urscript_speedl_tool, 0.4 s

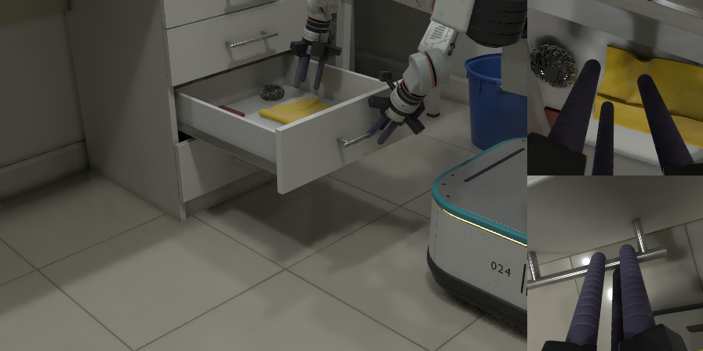R 245 748 1701, -39 81 44, 37 -30 88, 21. L 89 728 2034, -21 98 2, 91 21 -35, 50. Camera 789, -2 45 89, 100 4 0

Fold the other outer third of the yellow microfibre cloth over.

speedl(in_tool([0.000, 0.000, 0.000, 0.00, 0.00, 0.00]), a=5) # right
rq_move(255) # right
speedl(in_tool([-0.002, -0.004, 0.090, 0.00, 0.00, 0.00]), a=5) # left
rq_move(145) # left
